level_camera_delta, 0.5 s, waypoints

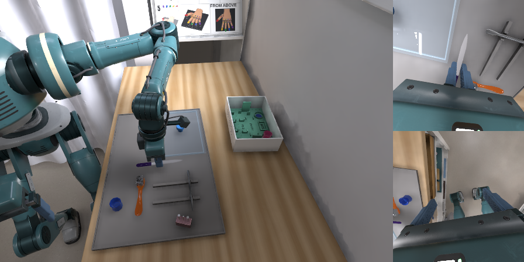R -373 473 171, 0 100 0, -89 0 -46, 110. L -109 532 391, 0 100 0, 15 0 -99, 11. Base. Camera 565, 1 72 70, 100 -1 0

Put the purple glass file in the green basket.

R500499500 L500444500500500500490 B500500500
